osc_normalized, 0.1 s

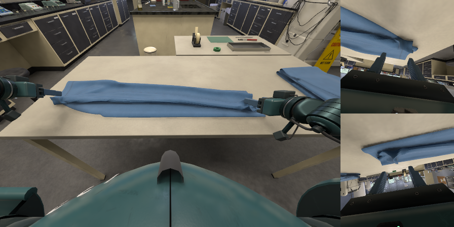R 437 -331 80, 85 5 -53, -7 100 -1, 60. L 483 499 78, 72 0 -69, -1 100 0, 60. Base. Head 0 48. Camera 108 0 371, 67 0 -74, 0 -100 0

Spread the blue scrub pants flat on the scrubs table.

[0.007, 0.009, 0.046, -0.008, 0.041, 0.000, -0.09, -0.007, -0.010, 0.040, 0.000, 0.044, -0.001, -0.09, 0.000, 0.000, 0.000, 0.000, 0.000]
